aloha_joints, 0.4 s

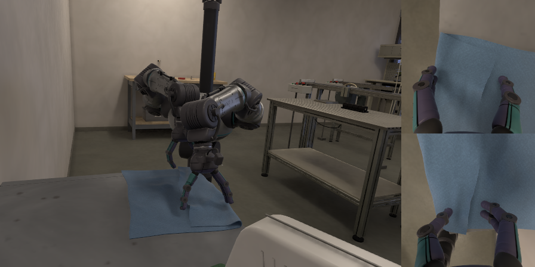R joints 120 -19 60 52 -47 -72 106, 371 110 938, 14 10 -99, 69 -72 3, 38, tips 0 -27 97, 8 23 97, -8 22 97. L joints 115 10 27 40 -46 -70 148, 506 236 927, 23 25 -94, 71 -71 -2, 83, tips 0 49 96, 8 -48 97, -8 -48 97. Torso joints 242. Camera 988 417 1193, -89 -38 -24, -40 91 6
[2.012, 0.172, 0.463, 0.692, -0.801, -1.215, 2.583, 1.00, 0.000, 0.049, 0.096, 0.008, -0.048, 0.097, -0.008, -0.048, 0.097, 2.099, -0.324, 1.051, 0.908, -0.821, -1.258, 1.845, 0.46, 0.000, -0.027, 0.097, 0.008, 0.023, 0.097, -0.008, 0.022, 0.097, 0.242]

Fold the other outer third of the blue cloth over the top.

[2.012, 0.173, 0.463, 0.693, -0.801, -1.215, 2.583, 1.00, 0.000, 0.049, 0.096, 0.008, -0.048, 0.097, -0.008, -0.048, 0.097, 2.106, -0.360, 1.027, 0.878, -0.761, -1.371, 1.955, 0.27, 0.000, -0.019, 0.096, 0.008, 0.017, 0.096, -0.008, 0.016, 0.096, 0.242]
